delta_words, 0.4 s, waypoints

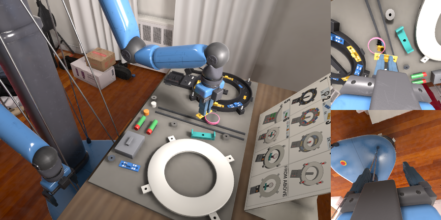R -370 839 416, 0 100 0, -47 0 -88, 94. L 159 557 594, -1 100 0, -78 -1 -63, 13. Base. Camera 1393, 2 69 73, 100 -3 0

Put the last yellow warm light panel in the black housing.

L right 117 up 1 away 86 ccw 15 close 13 B500500500
